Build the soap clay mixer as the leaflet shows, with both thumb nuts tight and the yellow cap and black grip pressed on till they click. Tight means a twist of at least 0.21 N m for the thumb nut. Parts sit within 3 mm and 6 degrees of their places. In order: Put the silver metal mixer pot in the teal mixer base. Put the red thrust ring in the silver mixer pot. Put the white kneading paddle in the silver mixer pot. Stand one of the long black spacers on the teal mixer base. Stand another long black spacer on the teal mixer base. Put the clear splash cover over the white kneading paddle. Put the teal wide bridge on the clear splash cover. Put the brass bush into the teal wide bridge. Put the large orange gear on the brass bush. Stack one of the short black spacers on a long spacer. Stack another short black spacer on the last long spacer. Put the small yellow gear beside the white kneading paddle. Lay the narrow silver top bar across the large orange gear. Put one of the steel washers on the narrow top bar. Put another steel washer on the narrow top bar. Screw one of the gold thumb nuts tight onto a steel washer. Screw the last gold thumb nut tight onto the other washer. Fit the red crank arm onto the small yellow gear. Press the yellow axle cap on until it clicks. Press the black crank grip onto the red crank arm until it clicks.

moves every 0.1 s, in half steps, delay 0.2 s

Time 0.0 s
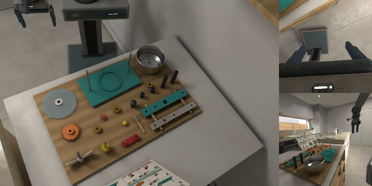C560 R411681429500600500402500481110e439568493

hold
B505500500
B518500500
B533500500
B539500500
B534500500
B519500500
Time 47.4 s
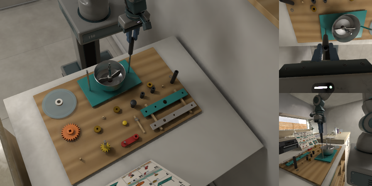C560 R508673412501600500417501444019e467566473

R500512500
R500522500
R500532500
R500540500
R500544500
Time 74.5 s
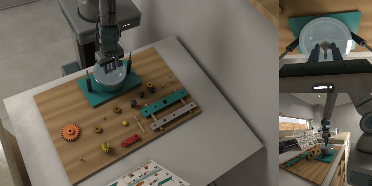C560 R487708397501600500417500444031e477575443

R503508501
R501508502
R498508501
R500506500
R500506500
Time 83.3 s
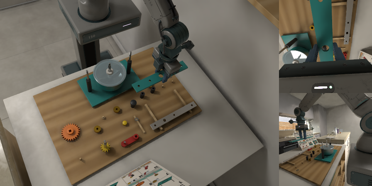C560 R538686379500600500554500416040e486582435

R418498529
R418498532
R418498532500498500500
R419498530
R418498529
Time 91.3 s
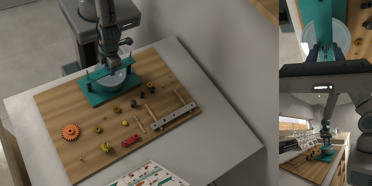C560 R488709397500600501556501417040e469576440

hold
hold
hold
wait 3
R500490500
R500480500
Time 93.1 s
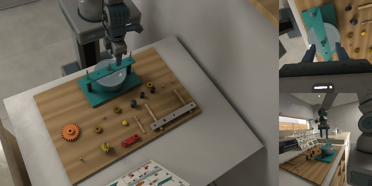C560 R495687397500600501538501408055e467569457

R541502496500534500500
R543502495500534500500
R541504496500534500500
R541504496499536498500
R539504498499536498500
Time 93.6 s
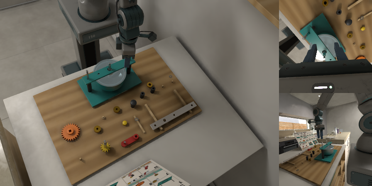C560 R506688396500600501506501400048e472571453

R541502496500534500497
R541502496500534500500
R541504496502534499500
R541504496500534500500
R541504496500536500500
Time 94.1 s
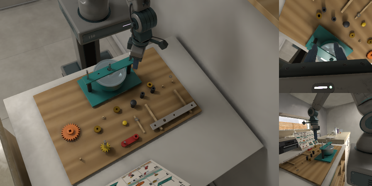C560 R517689395500600500473500404045e477573450

R540510499500534500500
R538516499500534500497
R534530501500534500500
R533540502499534498500
R528554505499534498500
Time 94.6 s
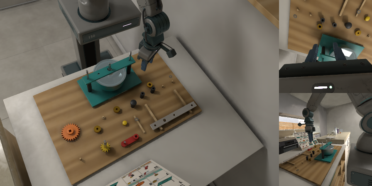C560 R527692394500600501443500418042e484576446

R527566508500534500500
R523580509500532500500
R519590507500528500503
R511594505500518500500
R504590502499508498495
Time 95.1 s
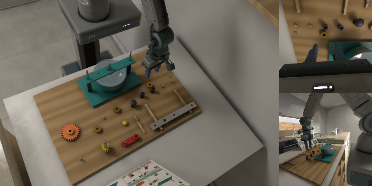C560 R534710396500600500421500439043e496583439

R501578502
R500562500
R500542500
R500526500
hold
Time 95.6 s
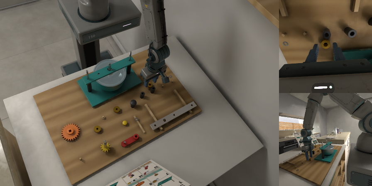C560 R535731397501600500417501444040e506595430

R500502500
hold
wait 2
R500500500500500500460
hold
hold
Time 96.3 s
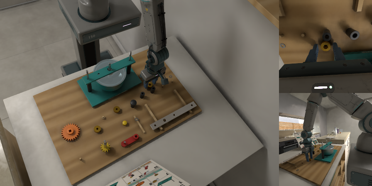C560 R535733397501600500417501444040e508597428

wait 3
R500492500
R500482500
R500464500
R500448500
R500428500
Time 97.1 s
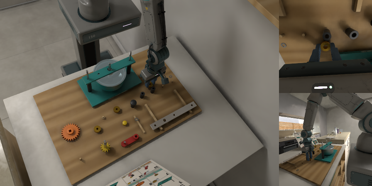C560 R535731397501600500417501444026e507596429

R499414498
R497404499
R497400499
R494398499
R489402498
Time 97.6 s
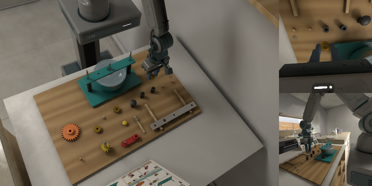C560 R535711396501600500417501444026e498584438

R470412491
R447426485
R424452481
R409478479
R402494480501500502500
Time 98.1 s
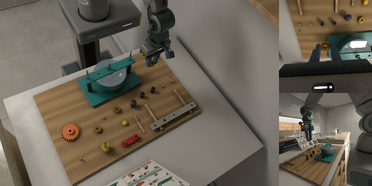C560 R529686395501600500417501444026e485574450

R399500483
R399502501
R403504517
R412512530
R424522534
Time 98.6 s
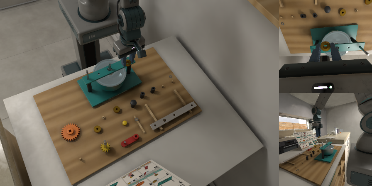C560 R503684391501600500417501444026e475571454

R454536521
R482546510
R498540501
R500524500
R500510500
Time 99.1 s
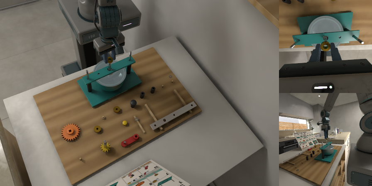C560 R487691397500600500417501444026e470570456

hold
hold
hold
hold
R500500500
R498504501
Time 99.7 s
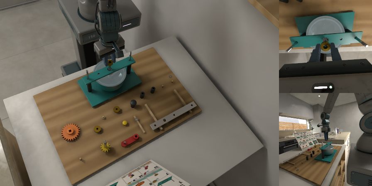C560 R487695397500600500417500444026e472570454

R498506501
R500508500
R500508500
R500510500
R500510500
R500510500
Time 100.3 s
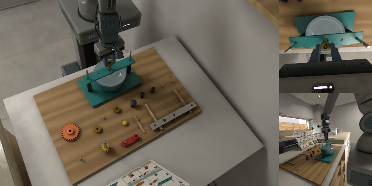C560 R487696397500600500417500444026e472571452

R500508500
R500508500
R500510500
R498510501
R498510501
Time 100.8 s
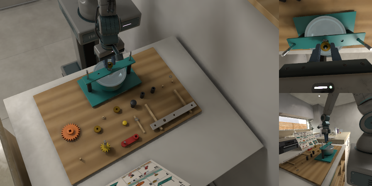C560 R487699397500600500417500444026e473572450

R500508500
R500508500
R500510500
R501510502
R500508500
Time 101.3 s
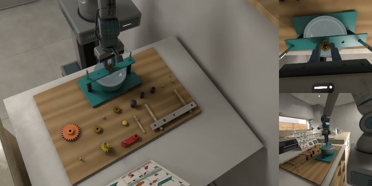C560 R486702397500600500417500444026e473573448

R500508500
R500510500
R500510500
R500510500
R500508500
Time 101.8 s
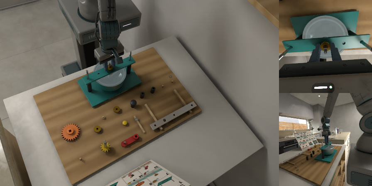C560 R486704397500600500417500444026e474574446

R500506500
R500504500
hold
R500500500
hold
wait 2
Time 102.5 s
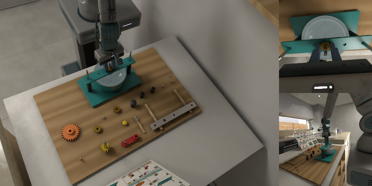C560 R486706397500600500417500444026e475574445

hold
hold
R500500500500500500515
R500500500500500500513
hold
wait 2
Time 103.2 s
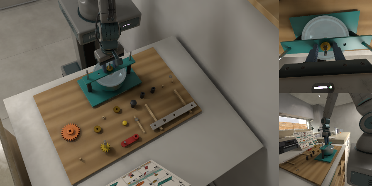C560 R486706397500600500417500444039e475574445

hold
R500492500
R500480500
R501462502
R500448500
R491436487
R480434467
R467462440500502500500
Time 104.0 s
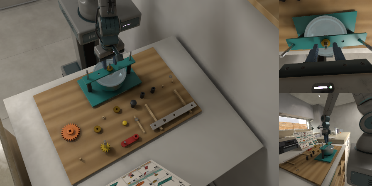C560 R487698397500600500417500444039e473571451

R457496418
R450514408
R448516409500502500500
R450516411
R450516408
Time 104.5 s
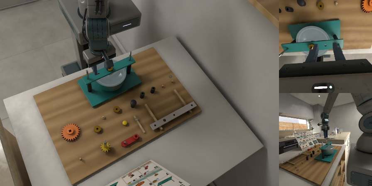C560 R477691381500600501417501444039e470573445

R450516408
R448516409498502501500
R450516411
R451518413
R455530415499502498500
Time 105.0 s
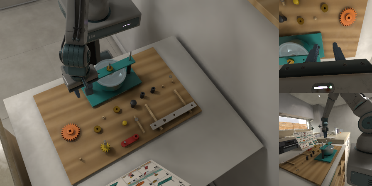C560 R464695356500600500416501445039e467584426

R456544421
R466566439498502501500
R476584458
R488594479
R496596493
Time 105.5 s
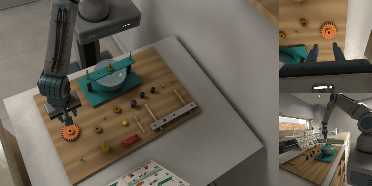C560 R452706335501600501415501447039e462600408

R500582500
R503564501
R502542499
R500526500
R500510500
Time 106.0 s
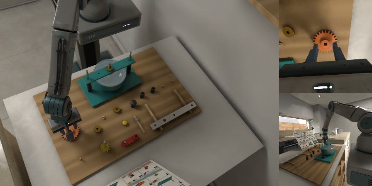C560 R450728332500600500415500447039e460613399

hold
hold
hold
hold
R500500500500500500460
hold
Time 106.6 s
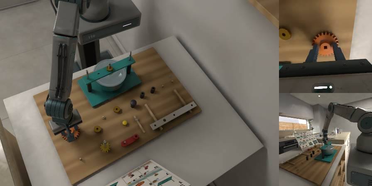C560 R450732332500600500415500447039e460615398

hold
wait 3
R500492500
R500482500
R501466502
R501450502
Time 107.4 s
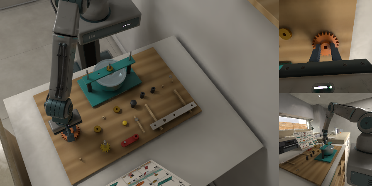C560 R450731332500600500415500447027e460615398

R500428500
R501414502
R502404503
R503402505
R509402513
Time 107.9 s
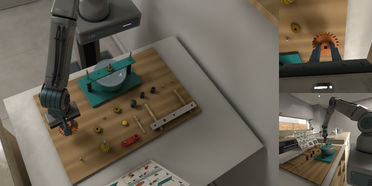C560 R451713332500600500415500447027e461606403

R518406524
R530416540
R539430554502498499500
R546450565
R552466573500498500500
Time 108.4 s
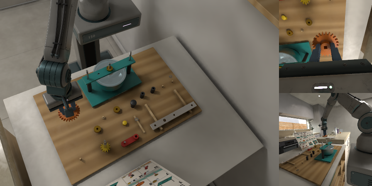C560 R456689339500600499415500447027e463592416

R555482578
R558492582
R559498581502498499500
R559498581
R559498581
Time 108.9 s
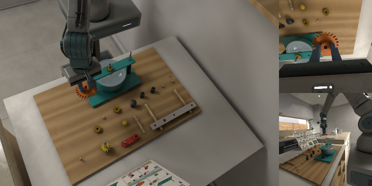C560 R470682359500600499416500446027e468579434

R558500582501498502500
R553500582
R545500585502498499500
R523504588
R504510584
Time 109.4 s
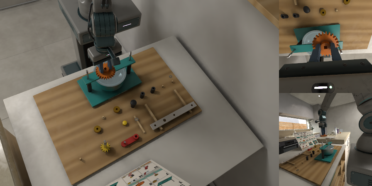C560 R485682382500600500417500444027e470572449

R497524560
R497538531
R498536508
R498524501
hold
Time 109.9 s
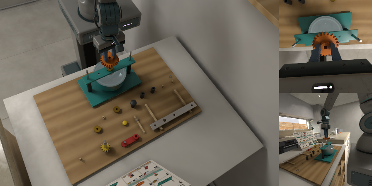C560 R487688397501600500417501444027e469569459

hold
R500500500
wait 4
R499504498
R499506498
R501508497
